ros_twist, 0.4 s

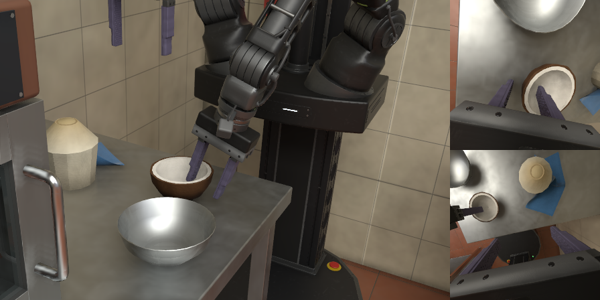R 418 -197 265, 0 0 -100, 0 -100 0, 110. L 505 11 42, 0 -31 -95, 0 -95 31, 52. Camera 1314 420 532, -83 -38 -42, -44 90 6

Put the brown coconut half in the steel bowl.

right_twist: {linear: {x: 0.000, y: 0.000, z: 0.000}, angular: {x: 0.00, y: 0.00, z: 0.00}}
right_gripper: {position: 0.110}
left_twist: {linear: {x: 0.000, y: 0.001, z: 0.001}, angular: {x: 0.00, y: -0.01, z: 0.00}}
left_gripper: {position: 0.008}
